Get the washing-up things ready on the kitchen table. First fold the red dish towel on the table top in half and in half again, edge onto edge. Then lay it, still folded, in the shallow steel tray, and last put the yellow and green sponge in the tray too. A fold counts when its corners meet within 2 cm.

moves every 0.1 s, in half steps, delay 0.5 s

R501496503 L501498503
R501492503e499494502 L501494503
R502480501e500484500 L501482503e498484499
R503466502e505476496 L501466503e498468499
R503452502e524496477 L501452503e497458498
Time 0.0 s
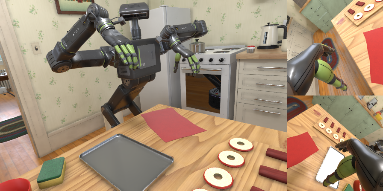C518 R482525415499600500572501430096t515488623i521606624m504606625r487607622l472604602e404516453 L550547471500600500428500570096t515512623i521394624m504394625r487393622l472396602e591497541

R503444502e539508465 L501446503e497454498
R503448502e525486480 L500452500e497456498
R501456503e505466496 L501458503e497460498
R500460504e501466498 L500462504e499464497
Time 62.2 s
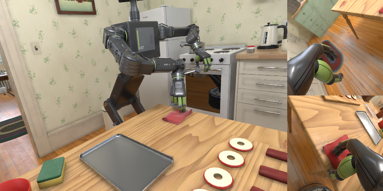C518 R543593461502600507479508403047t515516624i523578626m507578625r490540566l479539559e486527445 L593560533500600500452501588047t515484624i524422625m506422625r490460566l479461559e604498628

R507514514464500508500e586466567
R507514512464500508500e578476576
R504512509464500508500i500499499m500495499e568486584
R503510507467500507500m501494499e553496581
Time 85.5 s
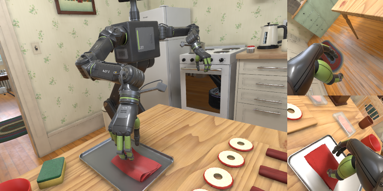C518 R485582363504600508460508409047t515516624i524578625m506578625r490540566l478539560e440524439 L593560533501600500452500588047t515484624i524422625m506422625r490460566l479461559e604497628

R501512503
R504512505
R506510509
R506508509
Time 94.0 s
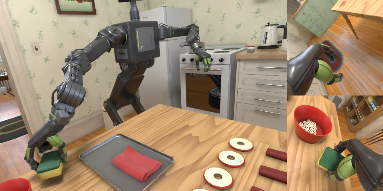C518 R421583360500600500404500472056t515510625i524581625m506581625r490540561l479539556e429520441 L593560533501600500452500588047t515484624i524422625m506422625r490460566l479461559e604497628

R509496508500486500500t500512499i500493499m500492499r499501499l500501499
R519496515500470500500
R521498518499464502500
R521498518500462500500t500512499r500502499l500501499
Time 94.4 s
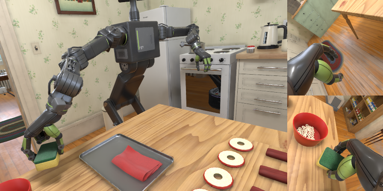C518 R421577360500600500404500472052t515512624i523579625m506579625r490540558l479540553e426516442 L593560533501600500452500588047t515484624i524422625m506422625r490460566l479461559e604498628

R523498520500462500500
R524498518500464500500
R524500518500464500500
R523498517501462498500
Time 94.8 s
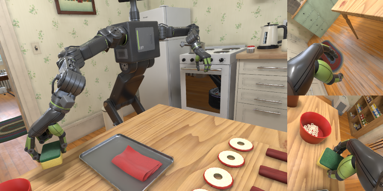C518 R424577362500600500409500458048t515513624i524577625m507577625r490541557l478541552e422515443 L593560533500600500452500588047t515484624i524422625m506422625r490460566l479461559e604498628

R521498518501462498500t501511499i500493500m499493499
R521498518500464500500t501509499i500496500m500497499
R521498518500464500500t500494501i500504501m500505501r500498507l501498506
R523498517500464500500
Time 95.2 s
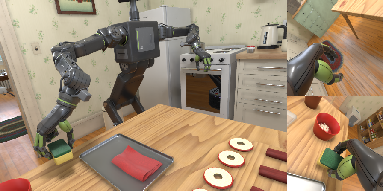C518 R428577365499600500424499435045t515515624i524576625m507576625r490543556l478542551e414510447 L593560533501600500452500588047t515484624i524422625m506422625r490460566l479461559e604498628

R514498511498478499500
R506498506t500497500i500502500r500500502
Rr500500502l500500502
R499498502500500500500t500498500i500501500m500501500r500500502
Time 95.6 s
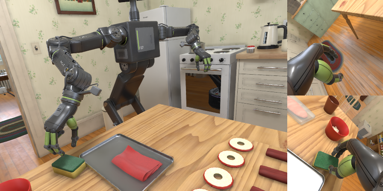C518 R433578369499600500445500417029t515526623i524570625m506570624r490543556l478542551e408503450 L593560533501600500452501588047t515484624i524422625m506422625r490460566l479461559e604498628

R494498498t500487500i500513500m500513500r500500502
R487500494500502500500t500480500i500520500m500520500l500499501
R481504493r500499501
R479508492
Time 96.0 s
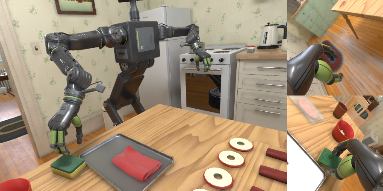C518 R436578370500600500456500410043t515518624i524576626m506576625r490541563l479540557e406498451 L593560533501600500452501588047t515484624i524422625m506422625r490460566l479461559e604498628

R482510491500502500500
R487510494l501500500
R492512497498500499500
R496514500
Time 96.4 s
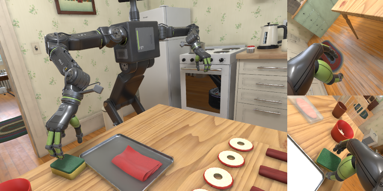C518 R434578369500600500456500410074t515503625i524592626m506592626r490541565l478539559e406499451 L593560533501600500452501588047t515484624i524422625m506422625r490460566l479461559e604498628

R499518502
R502520501
R502522501
R499522502
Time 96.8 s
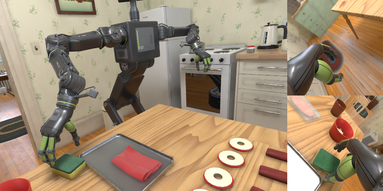C518 R430581367500600500455500411083t515497624i524596626m506596625r490540566l479539559e407500451 L593560533501600500452501588047t515484624i524422625m506422625r490460566l479461559e604498628

R499520502
R501516503
R501510503
R502504501
